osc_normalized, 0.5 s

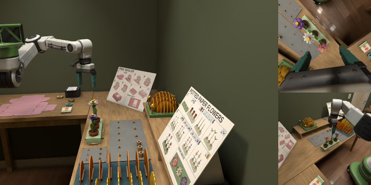R 663 -245 1070, 0 0 -100, 14 99 0, 94. Base. Camera -579 -1016 1445, 90 32 -29, 33 -94 -1

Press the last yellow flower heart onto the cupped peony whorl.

done
